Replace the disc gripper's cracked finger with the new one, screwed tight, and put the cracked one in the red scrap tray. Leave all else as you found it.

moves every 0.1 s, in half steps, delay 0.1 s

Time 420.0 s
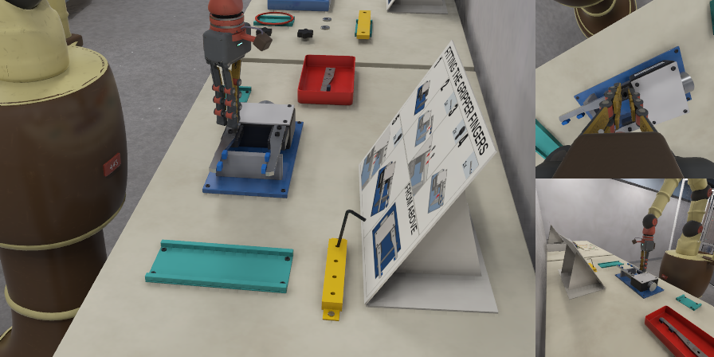C530 R478650570500600500553500585014e419495582

hold
hold
hold
hold
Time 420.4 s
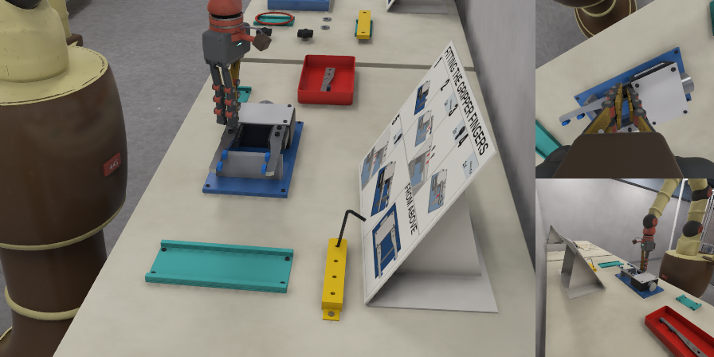C530 R478650571500600500553500585009e419495582

hold
R497496497500502500500
R497498497500510500500
R497498500500522500500
R497498500499536502500
R499498502499548502500
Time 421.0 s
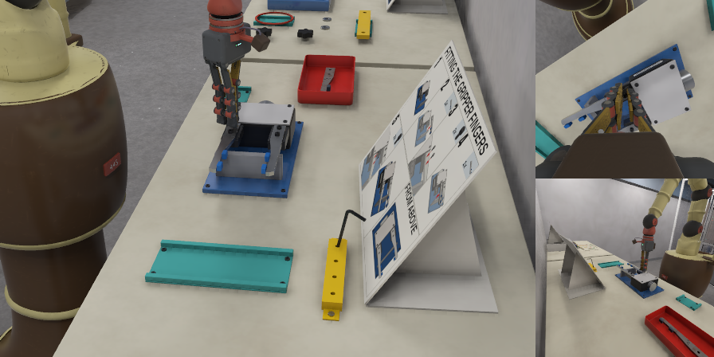C530 R478650571500600500559500581008e419495582

R499498502500560500500
R500498500500568500500
R500498500500572500500
R498498499500572500500
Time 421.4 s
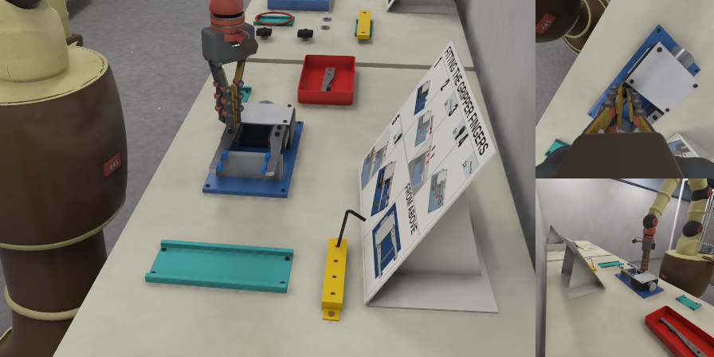C530 R479650571500600499587501549008e419495583

R500498497500574500500
R500498497500574500500
R500498497500572500500
R498496499500572500500
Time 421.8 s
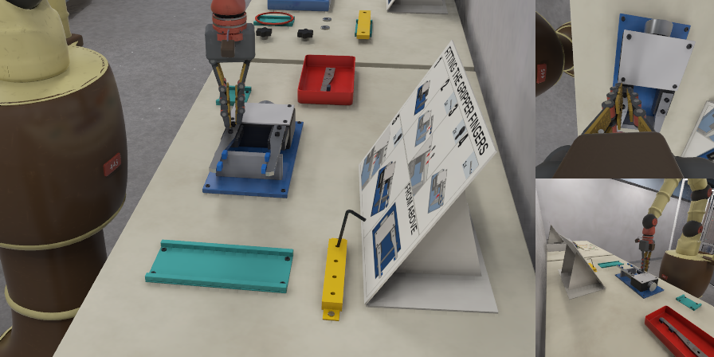C530 R480650571499600500600501496008e420495583

R498498499500574500500
R498498499500574500500
R498498499500572500500
R497496497500572500500
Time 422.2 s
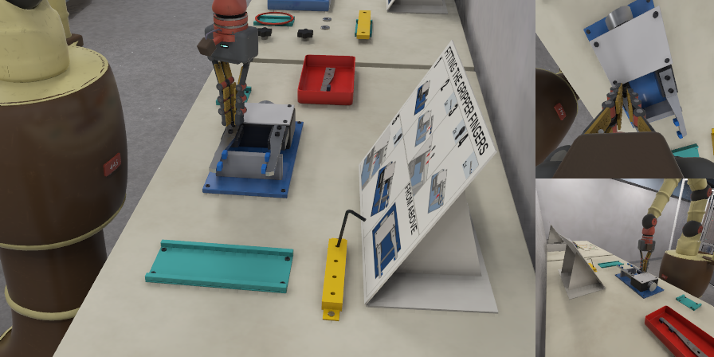C530 R480650571500600500583500445008e420496583

R497496497500572500500
R497498495500574500500
R497496495500574500500
R497496495500572500500
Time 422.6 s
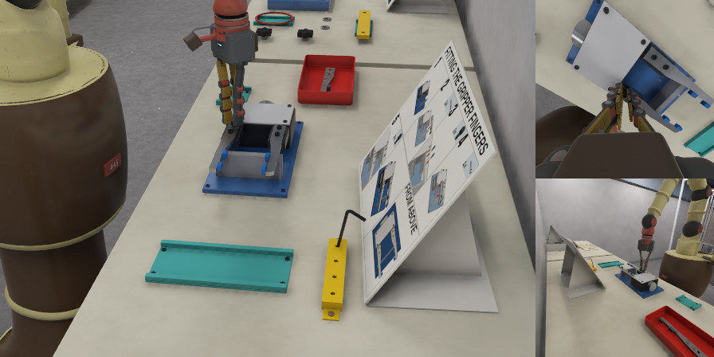C530 R481650570500600500543500410008e420496582

R495496496500572500500
R494496495500574500500
R495496493502574501500
R494496495502572501500
